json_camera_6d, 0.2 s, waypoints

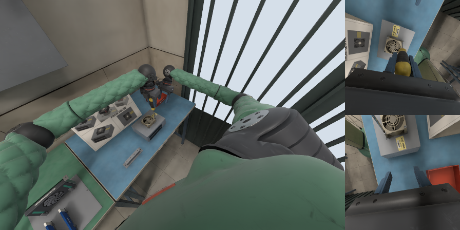R -73 -118 884, -25 84 48, -81 -45 37, 60. L -126 -70 725, 0 63 77, 87 38 -31, 29. Base. Head -38 50. Camera 770, 0 -64 -77
{"right": {"position": [-0.073, -0.118, 0.884], "rotation": [-0.525, 0.299, -0.797, -0.814, -0.451, 0.366], "gripper": 0.060}, "left": {"position": [-0.126, -0.070, 0.725], "rotation": [0.495, -0.671, 0.552, 0.869, 0.383, -0.314], "gripper": 0.029}, "base": [0.000, 0.000, 0.000], "head": [-0.664, 0.872]}

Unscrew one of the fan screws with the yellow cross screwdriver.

{"right": {"position": [-0.072, -0.118, 0.885], "rotation": [-0.525, 0.299, -0.797, -0.814, -0.451, 0.366], "gripper": 0.060}, "left": {"position": [-0.125, -0.069, 0.727], "rotation": [0.176, -0.760, 0.626, 0.984, 0.137, -0.111], "gripper": 0.000}, "base": [0.000, 0.000, 0.001], "head": [-0.664, 0.872]}
